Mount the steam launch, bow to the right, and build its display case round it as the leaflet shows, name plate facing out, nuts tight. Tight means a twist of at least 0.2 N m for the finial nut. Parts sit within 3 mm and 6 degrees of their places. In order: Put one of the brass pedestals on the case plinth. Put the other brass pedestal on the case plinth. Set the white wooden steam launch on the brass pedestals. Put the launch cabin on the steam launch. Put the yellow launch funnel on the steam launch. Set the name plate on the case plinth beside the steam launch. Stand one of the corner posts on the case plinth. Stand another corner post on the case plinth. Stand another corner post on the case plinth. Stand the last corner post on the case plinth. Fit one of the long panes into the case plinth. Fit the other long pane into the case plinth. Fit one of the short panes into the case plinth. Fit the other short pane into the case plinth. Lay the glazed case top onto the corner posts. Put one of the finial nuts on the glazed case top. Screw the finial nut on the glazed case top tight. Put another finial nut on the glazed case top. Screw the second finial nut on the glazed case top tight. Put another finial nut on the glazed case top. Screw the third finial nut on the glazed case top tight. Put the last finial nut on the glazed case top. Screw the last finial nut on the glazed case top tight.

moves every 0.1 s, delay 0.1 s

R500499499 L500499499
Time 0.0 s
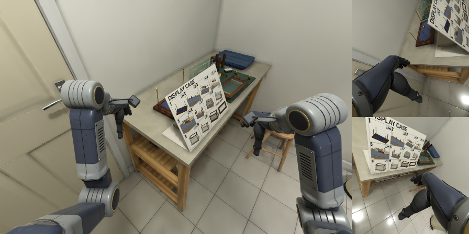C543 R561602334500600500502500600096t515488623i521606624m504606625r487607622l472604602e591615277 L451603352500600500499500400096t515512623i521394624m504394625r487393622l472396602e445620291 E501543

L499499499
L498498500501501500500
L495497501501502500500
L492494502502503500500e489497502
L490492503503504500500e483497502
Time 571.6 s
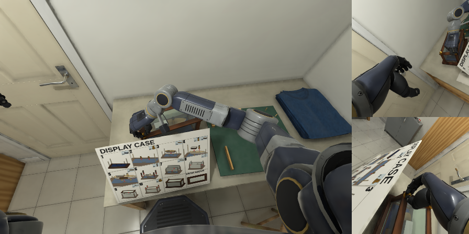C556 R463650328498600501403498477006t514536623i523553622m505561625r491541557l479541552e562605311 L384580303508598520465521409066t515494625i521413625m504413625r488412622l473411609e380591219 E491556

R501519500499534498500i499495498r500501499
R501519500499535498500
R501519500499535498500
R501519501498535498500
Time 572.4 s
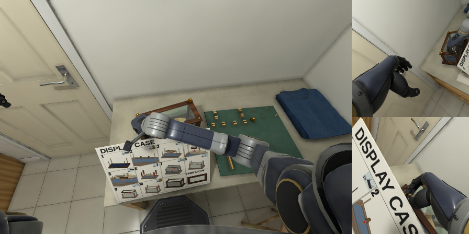C556 R463651328498600502436497576004t512537622i522550621m505561625r490543556l479541551e557620297 L384580303508598520465521409066t515494625i521413625m504413625r488412622l473411609e380590219 E491556

hold
R502513501
R502506501497499498500t505521492i499497499m500488495
R502501501498496499500t502507498i500499500m500495499
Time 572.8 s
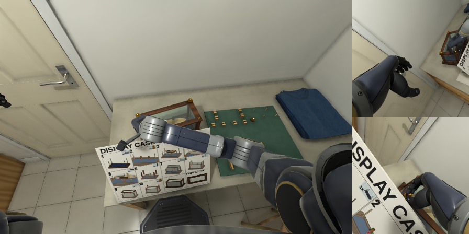C556 R463651328499600502442497581004t511537622i522550621m505562625r490543556l479541551e555620297 L384580303508598520465521409066t515494625i521413625m504413625r488412622l473411609e380590219 E491556

R502496501499493500500t500499500i500500499m500501500
R502495500499495500500t500499500i500502500m500502500
Rt499498499i500503500m500504500
Rt500497499i500504500m500505500
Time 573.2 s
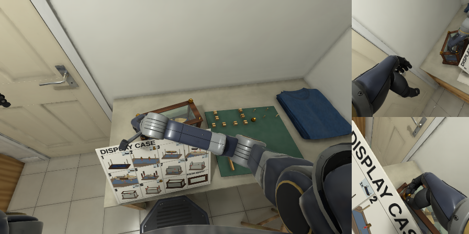C556 R464649326500600500436500577008t512534623i522552622m505562625r490543556l479541551e557619296 L385580303508598519465521409066t515494625i521413625m504413625r488412622l473411609e381590218 E491556

Rt501494500i501510502m500503500r500499502l500499502
R501500500500496500500t503494501i501512503m501501500r500498506l500498505
R502500500500480500500t503496502i501508503m501500500r500500505l500499504e513492508
R502499499500463500500r500499503
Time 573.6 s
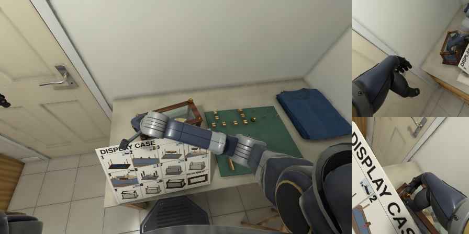C556 R464649326500600500434500575020t513529623i523562624m505566625r490541559l478540554e557619296 L385580302508598520465521409066t515494625i521413625m504413625r488412622l473411609e381590218 E491556

R503499499500456500500i500501501r500500502l500500502
R503499500500454501500i500501500r500500502
R503500500500453501500r500500502l500500502
R502500500500457501500t501505500i500496500m500496500r500499503l501499503
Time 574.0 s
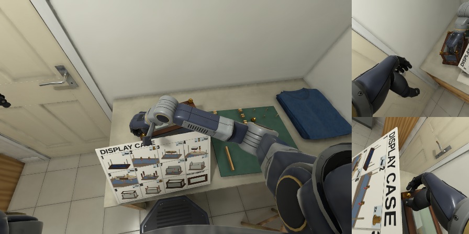C556 R464649326501600500405501531024t514527624i524566625m506566625r490541562l478540557e564611304 L385580302508598520465521409066t515494625i521413625m504413625r488412622l473411609e381590218 E491556

R500500499499474501500
R500501499499491501500t500505500i500495500m500495500
Rt500504500i500495500m500495500
R502500498500500500500t500503499i500498499m500499499
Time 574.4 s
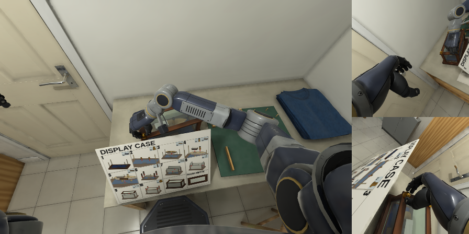C556 R464649326500600500402500481017t515531624i524563625m506563625r490540566l479539560e563605310 L385580302508598519465521409066t515494625i521413625m504413625r488412622l473411609e381590217 E491556

Rt501513496i499494498m500494497r500500498l500501498
Rt502518493i498492497m500491496r500500497l501500497
Rt503523490i498489496m499489495r500500497l501500497
R500500499t502520492i499492497m499491496r500500497l501500497
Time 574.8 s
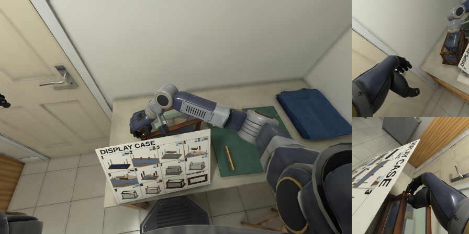C556 R464650326500600500402500481005t515537623i523557624m506559624r490540564l479539558e562605310 L385580302508598520465521409066t515494625i521413625m504413625r488412622l473411609e381590218 E491556

R500504499t502521491i499492497m500490496r500500497
R500508500t503524489i498492497m500489495r500500497l500500498
R500511499500503500500t503527487i498491497m500488495r500500497l500500498
R500515499500506499500t502529486i498490496m499488494l500500498
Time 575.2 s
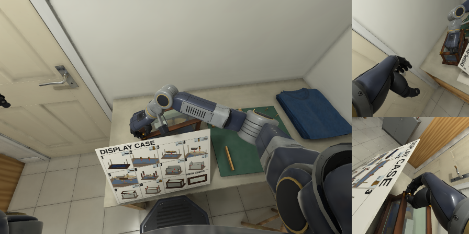C556 R464650327499600500402499481003t516538623i523554623m506557623r490540560l479539555e562606310 L385580302508598520465521409066t515494625i521413625m504413625r488412622l473411609e381590218 E491556

R500518500500509499500t503529486r500501498l500501498
R501520500500512498500i498491496r500501498
R501520500499520498500
R500520500499529498500t504529486r499501499l500501499e504517483
